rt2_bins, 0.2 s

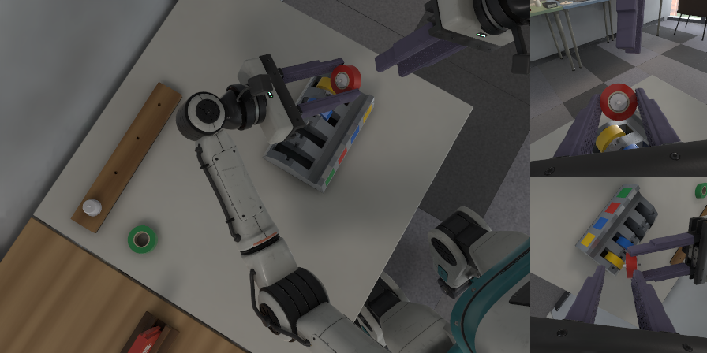R 471 -51 184, 25 49 -83, 46 69 55, 38. L 510 12 133, -23 -90 -38, -97 22 7, 49. Base. Camera 335 297 971, 14 -10 -98, -60 -80 -1

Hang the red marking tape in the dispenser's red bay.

0 125 124 131 127 120 151 178 112 110 132 111 121 105 178 128 128 128
